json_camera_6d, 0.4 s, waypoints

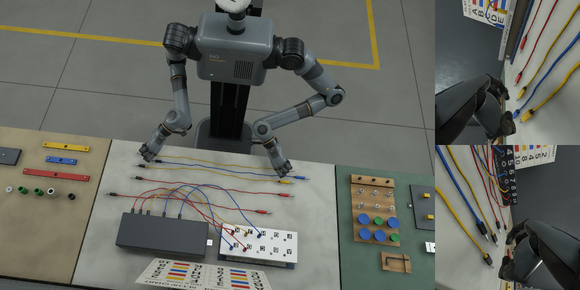R -328 32 1467, -74 30 60, -18 77 -61, 12, tips 18 26 108, 26 67 109, 6 43 75, -13 40 66. L 303 105 1449, 64 44 63, -7 -78 62, 12, tips 17 -26 108, 26 -66 109, 6 -43 74, -13 -40 67. Base. Camera 1394, 3 -44 -90
{"right": {"position": [-0.328, 0.032, 1.467], "rotation": [0.648, 0.558, 0.518, -0.183, 0.775, -0.606], "gripper": 0.012, "thumb": [0.018, 0.026, 0.108], "index": [0.026, 0.067, 0.109], "middle": [0.006, 0.043, 0.075], "ring": [-0.013, 0.040, 0.066]}, "left": {"position": [0.303, 0.105, 1.449], "rotation": [-0.768, 0.440, 0.466, -0.074, -0.784, 0.617], "gripper": 0.012, "thumb": [0.017, -0.026, 0.108], "index": [0.026, -0.066, 0.109], "middle": [0.006, -0.043, 0.074], "ring": [-0.013, -0.040, 0.067]}, "base": [0.000, 0.000, 0.000]}

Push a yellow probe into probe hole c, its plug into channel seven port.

{"right": {"position": [-0.335, 0.027, 1.483], "rotation": [0.629, 0.599, 0.495, -0.254, 0.761, -0.597], "gripper": 0.012, "thumb": [0.017, 0.025, 0.107], "index": [0.025, 0.067, 0.109], "middle": [0.006, 0.043, 0.075], "ring": [-0.013, 0.040, 0.066]}, "left": {"position": [0.308, 0.099, 1.468], "rotation": [-0.722, 0.444, 0.531, -0.043, -0.795, 0.606], "gripper": 0.012, "thumb": [0.017, -0.026, 0.108], "index": [0.026, -0.066, 0.109], "middle": [0.006, -0.043, 0.075], "ring": [-0.013, -0.041, 0.066]}, "base": [0.000, 0.000, 0.000]}
